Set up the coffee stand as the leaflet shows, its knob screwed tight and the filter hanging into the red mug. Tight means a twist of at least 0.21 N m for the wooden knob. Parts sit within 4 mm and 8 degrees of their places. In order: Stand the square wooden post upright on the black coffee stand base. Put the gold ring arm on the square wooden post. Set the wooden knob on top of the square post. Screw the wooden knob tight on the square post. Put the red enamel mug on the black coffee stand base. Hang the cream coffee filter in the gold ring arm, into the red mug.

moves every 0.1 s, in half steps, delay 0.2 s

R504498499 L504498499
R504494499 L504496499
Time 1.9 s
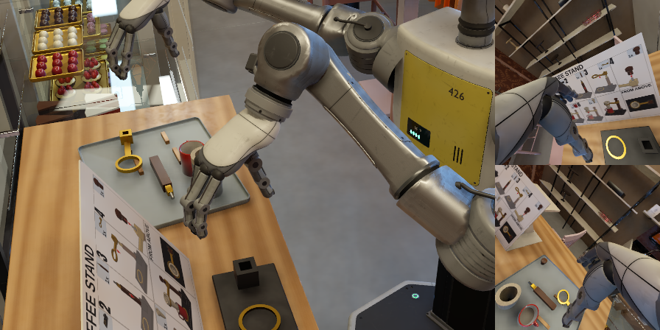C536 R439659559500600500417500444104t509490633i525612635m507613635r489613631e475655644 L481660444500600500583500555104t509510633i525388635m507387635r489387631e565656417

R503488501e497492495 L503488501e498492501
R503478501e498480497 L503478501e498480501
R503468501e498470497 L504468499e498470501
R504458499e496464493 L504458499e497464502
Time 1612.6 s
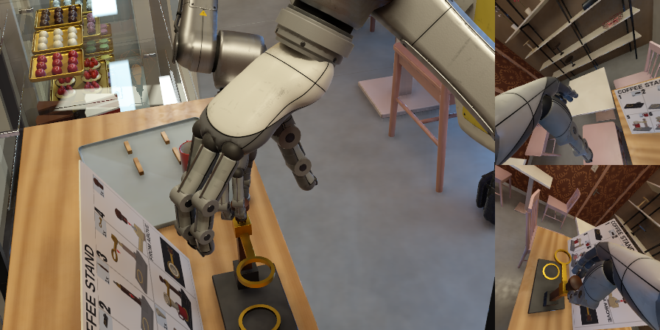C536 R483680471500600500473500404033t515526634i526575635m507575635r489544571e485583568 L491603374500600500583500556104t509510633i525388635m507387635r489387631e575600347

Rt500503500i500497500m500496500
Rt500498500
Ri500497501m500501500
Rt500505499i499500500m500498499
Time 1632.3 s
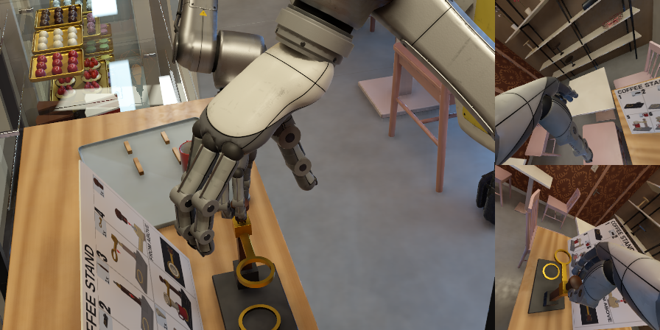C536 R483680471500600500473500404028t515529634i526573635m506571635r489543571e485583568 L491603375500600500583500556104t509510633i525388635m507387635r489387631e575600347

Rt500498501i500497501m501500500
Rt500506499i500499500m500496499r500500499
Rt501514496i499496498m500493497r500500497
Rt502521494i499493497m499490496
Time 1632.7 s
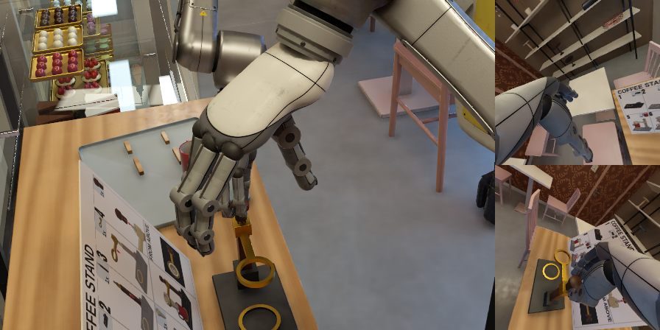C536 R483680471500600500473500404026t515529634i526570636m507570636r489543571e485583568 L491603374500600500583500556104t509510633i525388635m507387635r489387631e575600347

Rt501518494r500500497
Rt500508498i500497500m500495499r500500499
Rt500499500i500500501m501500500r500500502
Rt500498500i500501500m500501500
Ri500501500m500501500
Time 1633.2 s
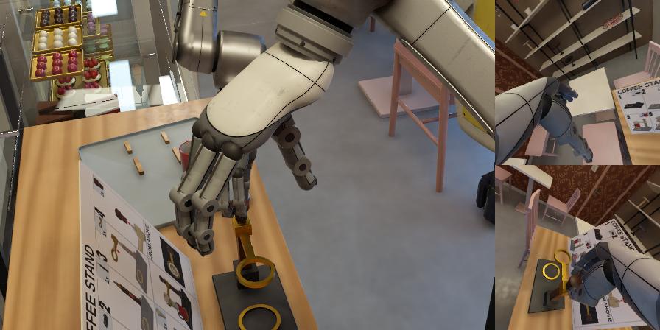C536 R483680471500600500473500404023t515531634i526570635m506569635r489543568e485583568 L491603375500600500583500556104t509510633i525388635m507387635r489387631e575600347

Rt500499500i500502500m500501500
Rt500499500i500502500m500502500
Rt499496500i500504500m500505500
Rm500504500
Rt500498500m500504500
Ri500502500r500500501
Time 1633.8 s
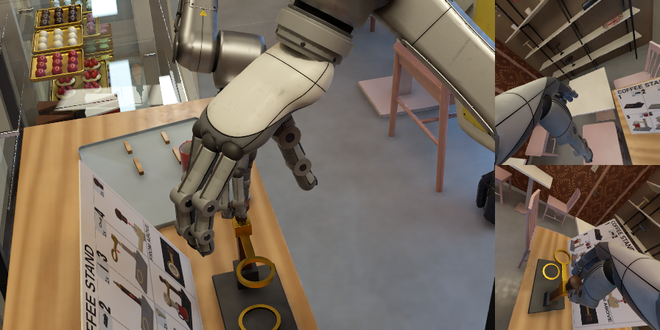C536 R483680471500600500473500404033t514526634i526574635m507575635r489543570e485583568 L491603374500600500583500556104t509510633i525388635m507387635r489387631e575600347

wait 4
Rt500503500i500498500m500496500
Rt501504500i500496500m500495500
Rm500495500
Rt500503501i500496501m500495500
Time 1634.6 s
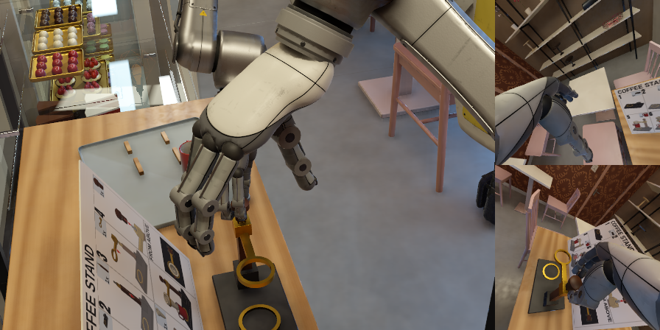C536 R483680471500600500473500404032t515527634i526575635m507575635r489543571e485583568 L491603374500600500583500556104t509510633i525388635m507387635r489387631e575600347

Rt500503501i500496501
Rt500499500i499500500m500499500
Rt500507498i499498499m500497499r500500499
Rt501512496i499496498m500494497r500500497
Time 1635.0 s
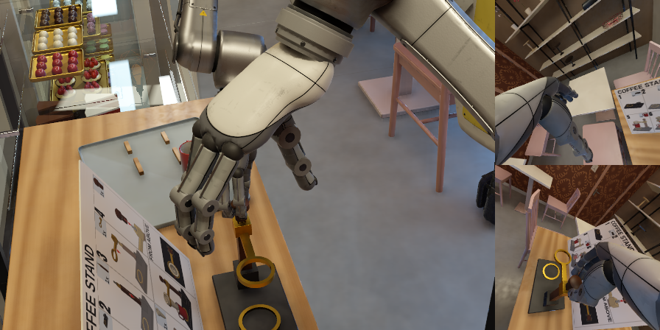C536 R483680471500600500473500404025t515529635i526570636m507570636r489543571e485583568 L491603375500600500583500556104t509510633i525388635m507387635r489387631e575600347

Rt501512496
Rt501512496i500495498m500494497r500500497
Rt501513497r500500497
Rt501514497m500493498r500500497
Rt501515497i499494499m500492498r500500497
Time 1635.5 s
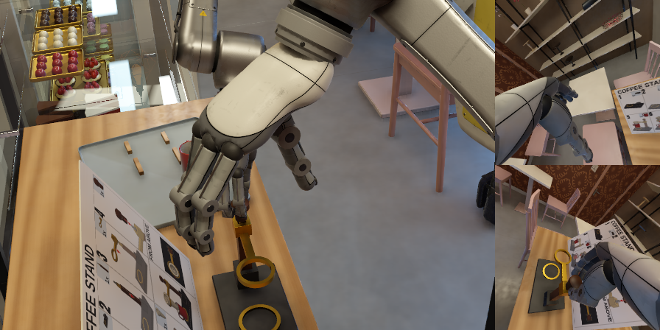C536 R483680471500600500473500404023t515531633i525569635m507569635r489543567e485583568 L491603375500600500583500556104t509510633i525388635m507387635r489387631e575600347

Rt500507498i499497499m500496498r500500499
Rt500500499i500499500m500500499r500500502
Rt500499500i500501500
Rt500499500m500501500
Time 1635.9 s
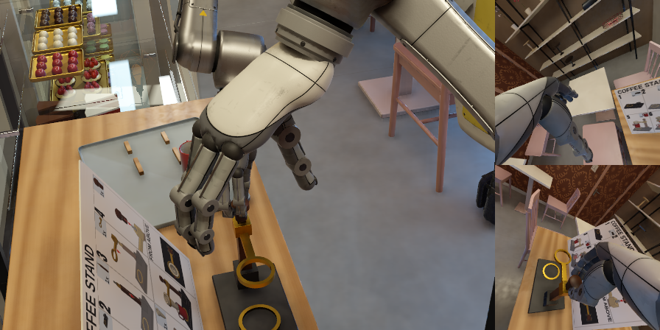C536 R483680471500600500473500404023t515531634i525570635m507570635r489543564e485583568 L491603375500600500583500556104t509510633i525388635m507387635r489387631e575600347

Ri500502500m500501500
Rt500499500m500502500
Rt500497499i500503500m500504500
Rm500503500
Rt500498500i500502500m500503500r500500501
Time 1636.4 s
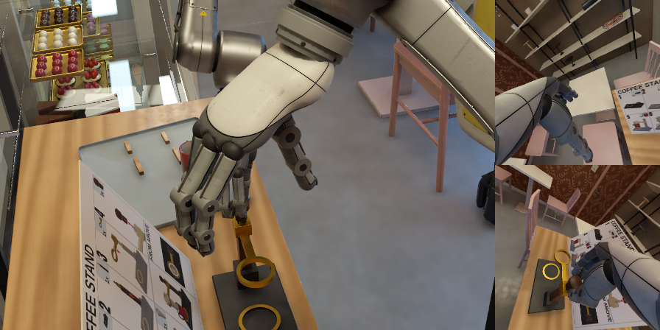C536 R483680471500600500473500404029t515528634i526572635m507572635r489543567e485583568 L491603375500600500583500556104t509510633i525388635m507387635r489387631e575600347

Ri500502500m500502500r500500503
Rt500499501i500502500r500500503
Rr500500503
Ri500502501m500501501
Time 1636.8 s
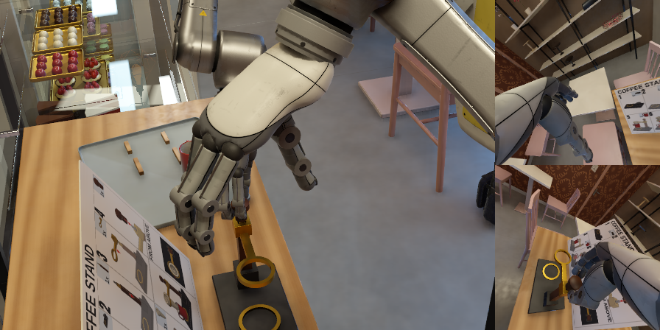C536 R483680471500600500473500404034t514525634i526575635m507576635r489543569e485583568 L491603374500600500583500556104t509510633i525388635m507387635r489387631e575600347

hold
Rt500503500i500498500m500497500r500500501
Rt501505500i500494500m500494500
hold
Rt501504500i500495500m500495500
Rt500499500i500499500m500499500
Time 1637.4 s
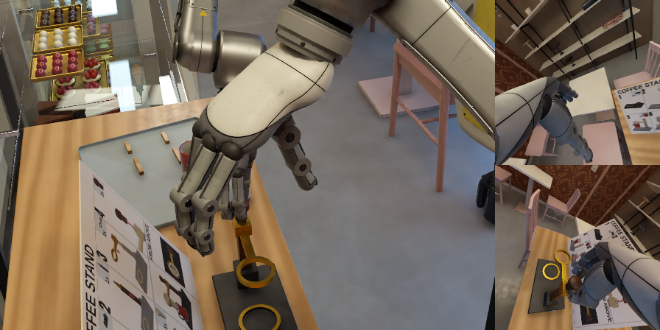C536 R483680471500600500473500404029t515528634i526573636m507572635r489543571e485583568 L491603374500600500583500556104t509510633i525388635m507387635r489387631e575600347

Rt500508498i499496499m500496498r500500498
Rt501515496i499493498m499493497r500500497
Rt501510498i499496499m500496498r500500497
Rt500511497i499495498m500495498r500500497
Rt501513497i499494498m500494498r500500497
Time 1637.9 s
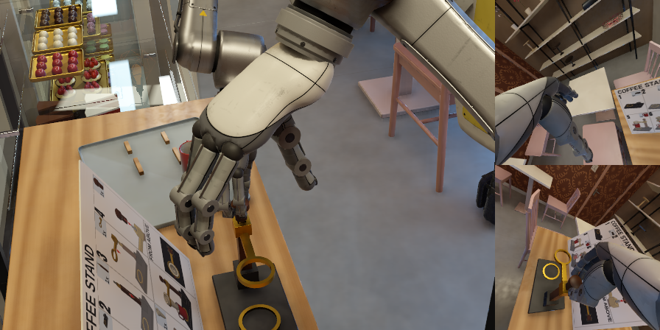C536 R483680471500600500473500404023t515531634i525569635m507570635r489543569e485583568 L491603375500600500583500556104t509510633i525388635m507387635r489387631e575600347

Rt501514496i499493498r500500497
Rt501516496i499492498m499492497r500500497
Rt501516495r500501497
Rt500508498i500496499m500496499r500500499
Rt500499500i500501500m501500500r500500502
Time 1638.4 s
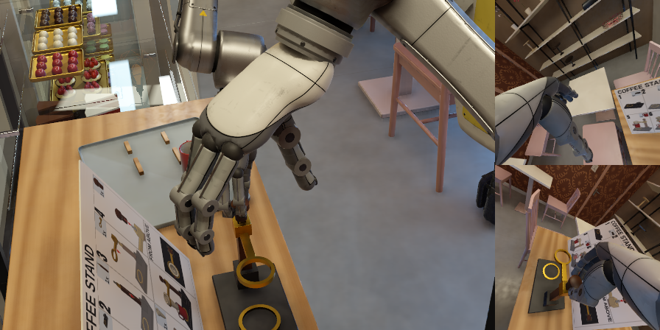C536 R483680471500600500473500404022t515531634i525569635m506569635r489543565e485583568 L491603375500600500583500556104t509510633i525388635m507387635r489387631e575600347

Rm501501500
Rt500499500i500501500m500501500
Ri500501500m500501500
Rt500499500i500502500m500502500
Rt499496500i500504500m500505500
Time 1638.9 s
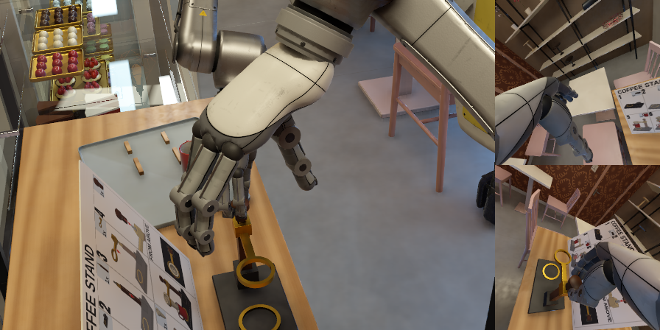C536 R483680471500600500473500404026t515529634i526571635m507571635r489544566e485583568 L491603374500600500583500556104t509510633i525388635m507387635r489387631e575600347

Rm500504500
Rt500498500i500503500m500503500r500500501
Ri500502500m500502500r500500503
Rr500500504
Rt500499500i500501500
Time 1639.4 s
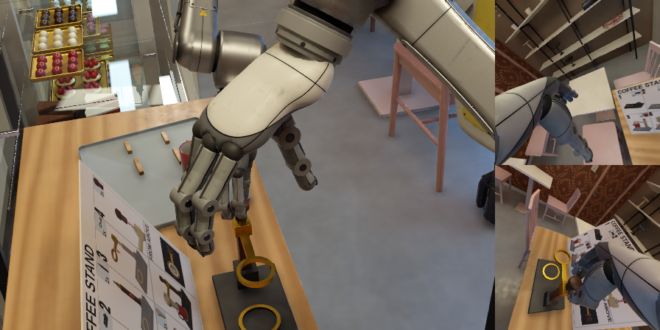C536 R483680471500600500473500404034t514525634i526574635m507575635r489544566e485583568 L491603374500600500583500556104t509510633i525388635m507387635r489387631e575600347

Ri500501500r500500502
hold
Rt500503500i500497500m500497500r500500501
Rt501504500i500496500m500495500
Ri500496500
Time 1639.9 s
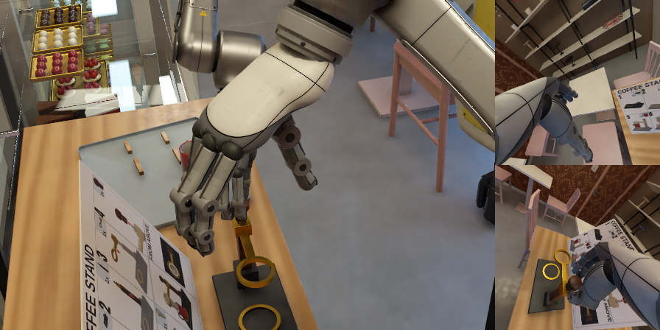C536 R483680471500600500473500404035t514525634i526576635m507576635r489543571e485583568 L491603374500600500583500556104t509510633i525388635m507387635r489387631e575600347

Rt500503500i500496500m500495500
Rt500503500i500496500
hold
Rt500503499i500499499m500498499
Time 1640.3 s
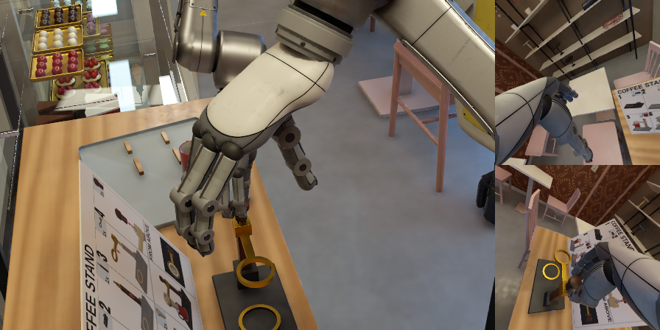C536 R483680471500600500473500404026t515529634i526571635m507571635r489544571e485583568 L491603375500600500583500556104t509510633i525388635m507387635r489387631e575600347

Rt501510498i499497499m500495498r500500497
Rt501516496i499494498m499492497
Rt501516495i499493498r500500497
Rt501517495i499492498m499491497r500500497
Rt501517495i499491498m500491497r500500497
Rt501517495r500500497
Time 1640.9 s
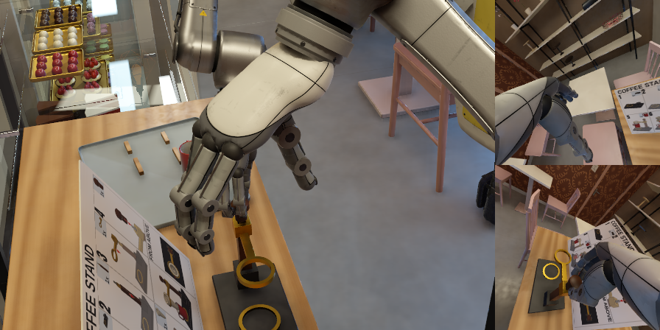C536 R483680471500600500473500404022t515531633i526569635m506569635r489544567e485583568 L491603375500600500583500556104t509510633i525388635m507387635r489387631e575600347

Rt501517495r500501497
Rt501516496i499493498r500501497
Rt500508498i499496499m500496498r500500499
Rt500501500i499500500m499500500r500499502
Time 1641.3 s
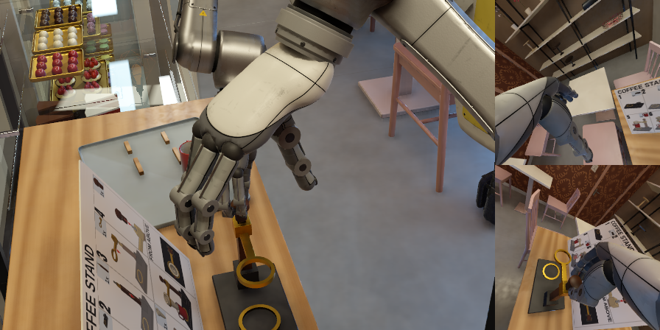C536 R483680471500600500473500404022t515531634i526569635m506569635r489544563e485583568 L491603374500600500583500556104t509510633i525388635m507387635r489387631e575600347

Rt500499500i500501500m500501500
Rm500501500
Ri500501500
Rt500499500i500501500m500501500
Rt499496500i500505500m500505500
Rt499495500i500505500m500507500r500500503
Ri500505500m500505500r500500504
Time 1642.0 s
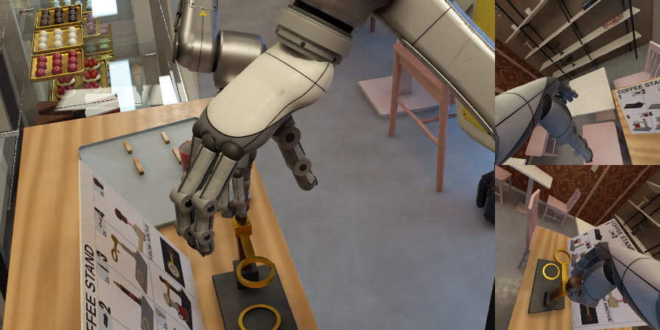C536 R483680471500600500473500404027t515528634i526571635m506571635r489543565e485583568 L491603374500600500583500556104t509510633i525388635m507387635r489387631e575600347

Rt500499500r500500505
hold
hold
Rr500500501
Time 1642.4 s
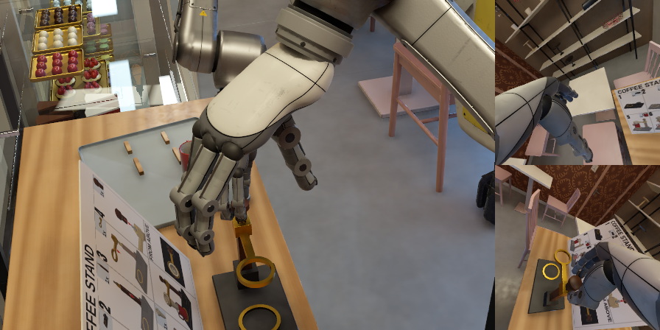C536 R483680471500600500473500404036t514524634i526576635m506577635r489543569e485583568 L491603374500600500583500556104t509510633i525388635m507387635r489387631e575600347

Rm501500500
Rt501503500i500497500m501497500
Rt501504500i500496500m500495500
Rt501504500i500496500m500495500
Rt501504500i500495500m500495500
Ri500496500m500496500
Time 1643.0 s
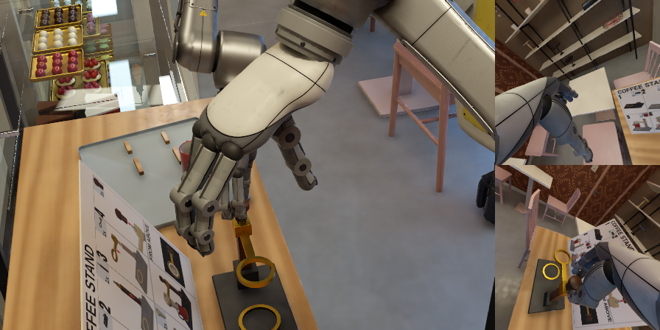C536 R483680471500600500473500404030t515528634i526573635m507573635r489543571e485583568 L491603374500600500583500556104t509510633i525388635m507387635r489387631e575600347

Rt500499500i500501500m500499500
Rt500507498i499498499m500497498r500500499
Rt501516496i499494498m500493497r500500497
Rt501517495i499493498
Rt501515496r500500497
Rt501515496i499493498m499492497r500500497
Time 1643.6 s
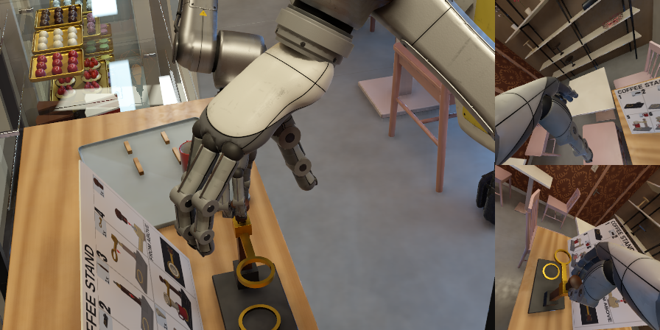C536 R483680471500600500473500404023t515531634i525570635m507570635r489543569e485583568 L491603375500600500583500556104t509510633i525388635m507387635r489387631e575600347

Rt501515496r500500497
Rt501515496r500500497
Rt501515496r500501497
Rt501515496r500501497
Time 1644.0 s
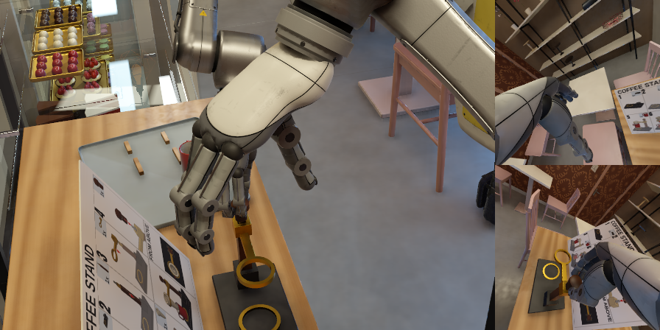C536 R483680471500600500473500404022t515531634i525569635m507569635r489543566e485583568 L491603375500600500583500556104t509510633i525388635m507387635r489387631e575600347

Rt500508498i500497499m500496499r500500499
Rt500500499i500499500m500499500r500499502
Rt500499500i500501500m500501500
hold
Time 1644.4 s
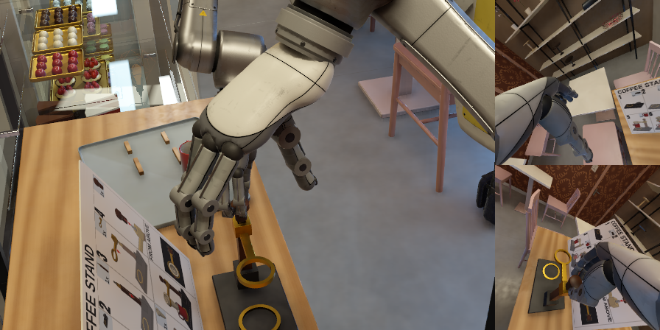C536 R483680471500600500473500404023t515530634i526569635m506570635r489544564e485583568 L491603375500600500583500556104t509510633i525388635m507387635r489387631e575600347

Rt500500501i500502500m500501500
Rt500499500m500502500
Rt500497500i500504500m500505500
Ri500503500m500504500
Rm500503500r500500501
Rt500499500i500502500m500502500r500500504
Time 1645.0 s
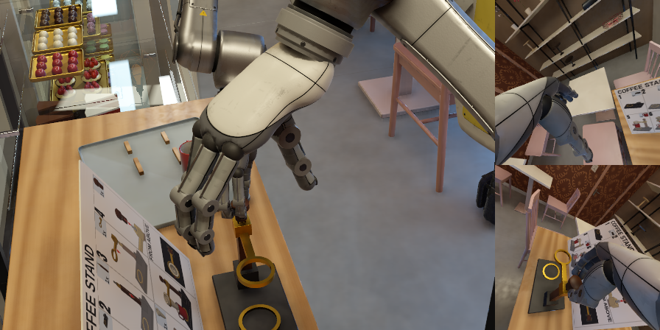C536 R483680471500600500473500404032t515526634i526574635m506575635r489543565e485583568 L491603374500600500583500556104t509510633i525388635m507387635r489387631e575600347

Rt500499500r500500505
hold
Rr500500502
Ri500501500r500500501
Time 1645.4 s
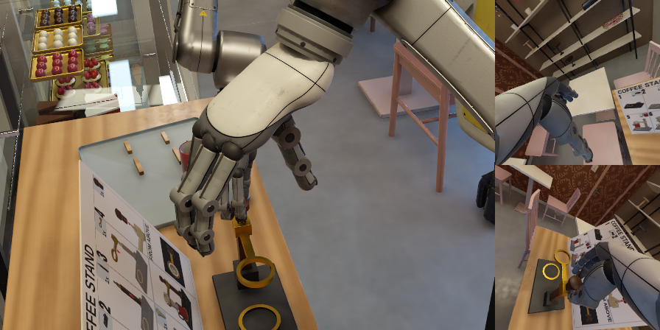C536 R483680471500600500473500404035t514525634i526576635m506576635r489543570e485583568 L491603375500600500583500556104t509510633i525388635m507387635r489387631e575600347

Rt500503500i500498500m500497500r500500501
Rt501504500i500497500m500496500
Rm500496500
Rt500503500i500497500m500496500
Rt500503500i500497500m500496500
Rt500498500
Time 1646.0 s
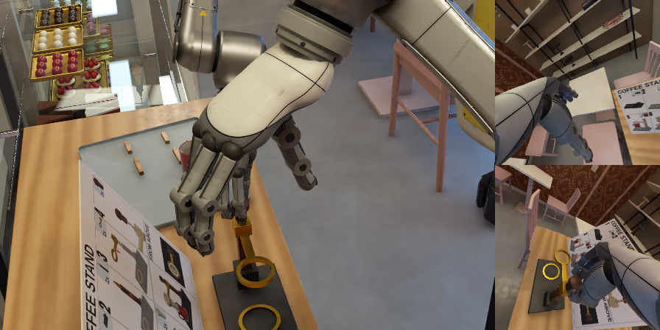C536 R483680471500600500473500404028t515529634i526573635m506572635r489543571e485583568 L491603375500600500583500556104t509510633i525388635m507387635r489387631e575600347

Rt500499500i500500501m501500500
Rt501508499i499499500m500497499r500500499
Rt501514497i499496499m500494498r500500497
Rt501511498i499497499m500495498
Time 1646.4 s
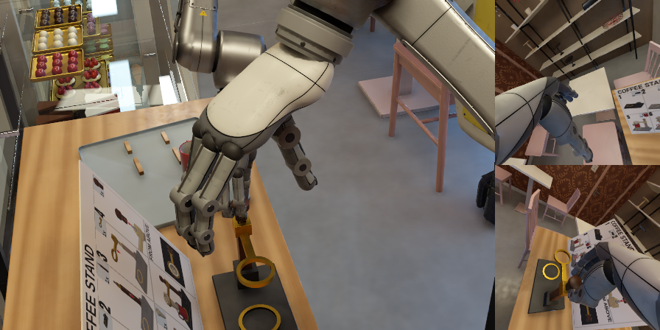C536 R483680471500600500473500404026t515529634i526571635m507570635r489543571e485583568 L491603374500600500583500556104t509510633i525388635m507387635r489387631e575600347

Rt501511497i500495499m500493498r500500497
Rt501513497i500494499r500500497
Rt501515496i499493498m499491497r500500497
Rt501515496i499494498r500500497
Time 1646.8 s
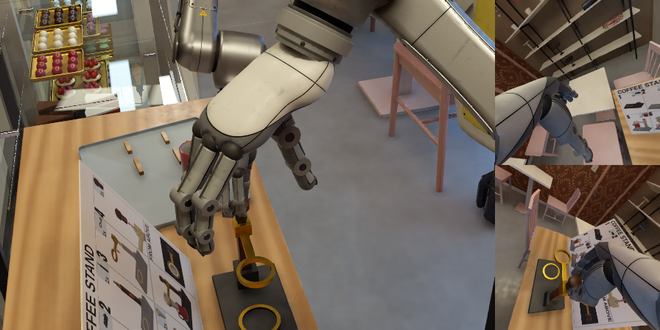C536 R483680471500600500473500404023t515531634i526570635m507569635r489543567e485583568 L491603375500600500583500556104t509510633i525388635m507387635r489387631e575600347

Rt501514496i499496498m500493497r500501497
Rt500507499i500498500m500497499r500500499
Rt500500501i500500501m501500500r500500502
Rt500499500m500501500
Ri500501500
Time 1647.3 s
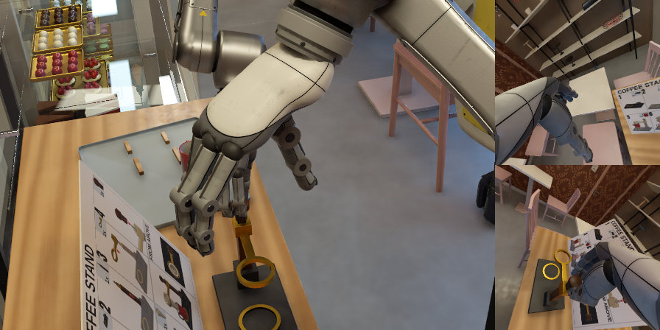C536 R483680471500600500473500404024t515530634i526570635m507570635r489543564e485583568 L491603375500600500583500556104t509510633i525388635m507387635r489387631e575600347

Rt500500499m500501500
Rt500499500i500502500m500501500
Rt499496500i500505500m500506500
Rt499495500i500505500m500506500r500500502
Rt499497500r500500504
Ri500502500r500500504
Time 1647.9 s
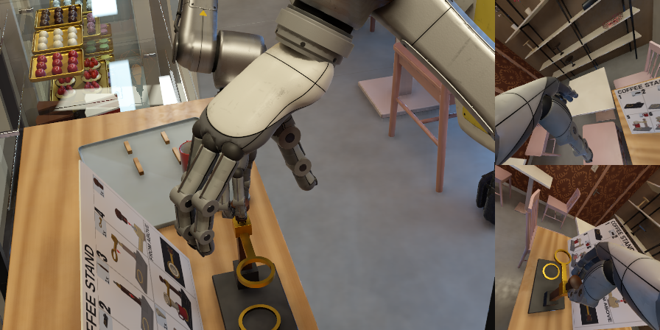C536 R483680471500600500473500404031t515527634i526574636m507574635r489544566e485583568 L491603374500600500583500556104t509510633i525388635m507387635r489387631e575600347

Rr500500503
hold
hold
hold
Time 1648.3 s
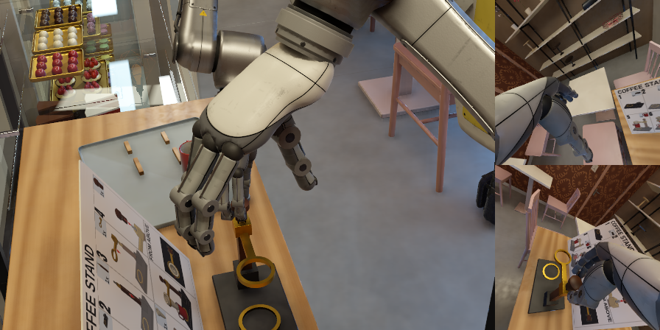C536 R483680471500600500473500404036t514524634i526577636m507577635r489543571e485583568 L491603375500600500583500556104t509510633i525388635m507387635r489387631e575600347

Rt501504500i500496500m500496500
Rt501506500i500495500m500495500
Ri500495500m500495500
Rt501505500i500495500m500495500
Rt500503499i500498499m500499499
Rt501510497i499496498m500496498r500500498
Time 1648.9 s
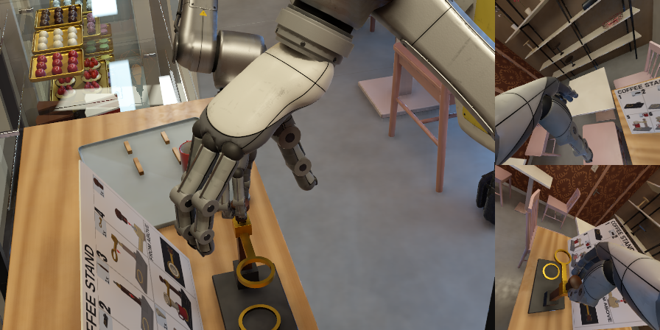C536 R483680471500600500473500404026t515529634i526571636m507571635r489543571e485583568 L491603375500600500583500556104t509510633i525388635m507387635r489387631e575600347

Rt502519494i499492497m500493496r500500497
Rt502522493i499491497m499491496r500500497
Rt502521493i499490497r500500497
Rt502521493i498489497m499490497r500500497
Rt501521493r500500497
Rt501521493r500500497
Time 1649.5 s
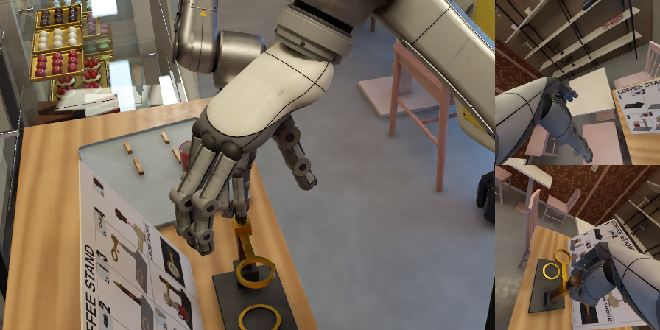C536 R483680471500600500473500404022t516532633i526569634m506570634r489544567e485583568 L491603375500600500583500556104t509510633i525388635m507387635r489387631e575600347

Rt501522493r500501497
Rt501511497i499495499m500496499r500500499
Rt500501500i500501500m500501500r500500502
Rt500499500
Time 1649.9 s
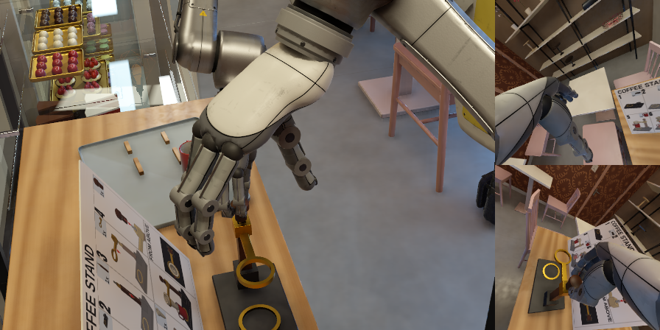C536 R483680471500600500473500404021t515532634i525569635m506569634r489544563e485583568 L491603375500600500583500556104t509510633i525388635m507387635r489387631e575600347

Ri500501500
Rt500500499i500501500m500501500
Rt500500499
Rt500497500i500504500m500505500
Rt499497500i500503500m500504500
hold
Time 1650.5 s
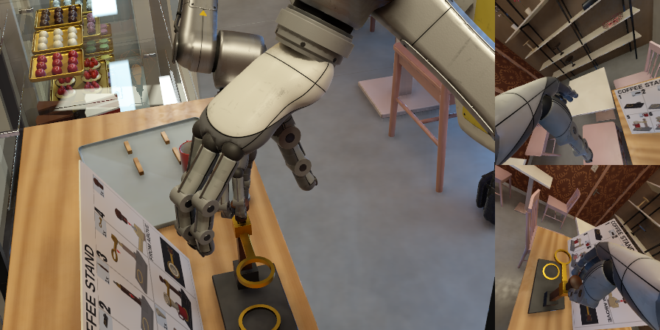C536 R483680471500600500473500404028t515528633i526572635m506572635r489544566e485583568 L491603374500600500583500556104t509510633i525388635m507387635r489387631e575600347

Rt500498500i500501500r500500502
Ri500502500m501501500r500500504
Rr500500504
Rr500500503
Rt500499501m500501501r500500502
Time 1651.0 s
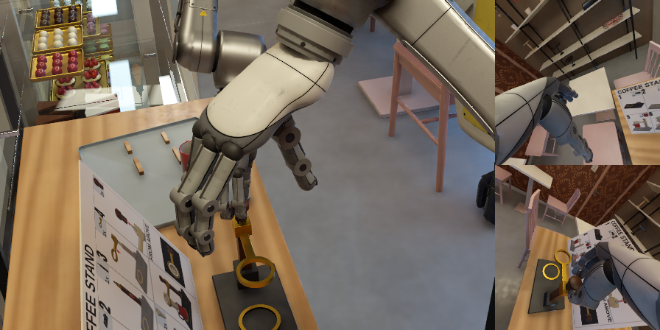C536 R483680471500600500473500404034t515526634i526575635m506575635r489544568e485583568 L491603374500600500583500556104t509510633i525388635m507387635r489387631e575600347

Rt500502501i500498501m500497501
Rt501504500i500496500m500496500r500500501
Rt501505500i500496500m500494500
Rt501505500i500494500m500495500
hold
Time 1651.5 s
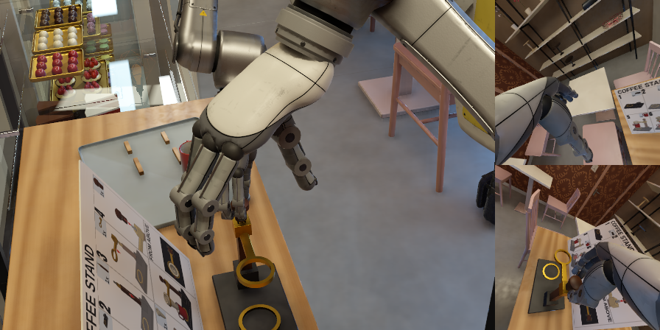C536 R483680471500600500473500404030t515528634i526573635m507573635r489544571e485583568 L491603374500600500583500556104t509510633i525388635m507387635r489387631e575600347

Rt500504499i500499500m500498499
Rt501511496i499497498m500495497r500500497
Rt501517495i499494498m500492497
Rt501515496i499494498r500500497
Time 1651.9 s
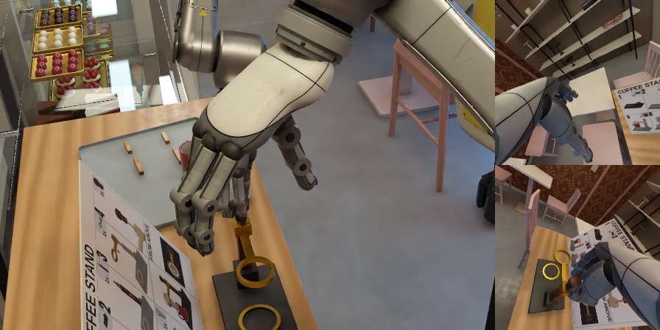C536 R483680471500600500473500404024t515530634i526570635m507570635r489544571e485583568 L491603375500600500583500556104t509510633i525388635m507387635r489387631e575600347

Rt501518495i499493498m499491497r500500497
Rt501518494m499491496r500500497
Rt501519495i499491498m499489496r500500497
Rt501518495i499492498m500490496r500501497
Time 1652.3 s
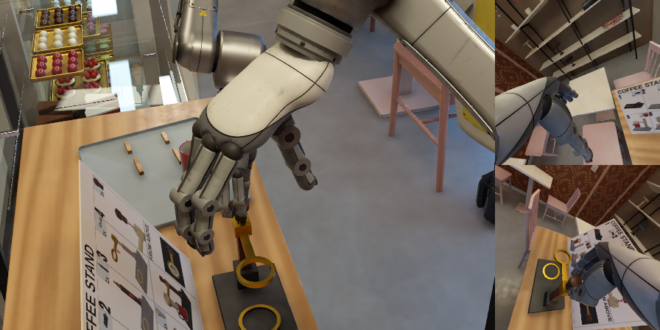C536 R483680471500600500473500404022t515531634i525569635m506569635r489544566e485583568 L491603375500600500583500556104t509510633i525388635m507387635r489387631e575600347

Rt500509498i499496499m500495499r500500499
Rt500500499i500501500m500501500r500500502
Rt500499500
Ri500501500m500501500
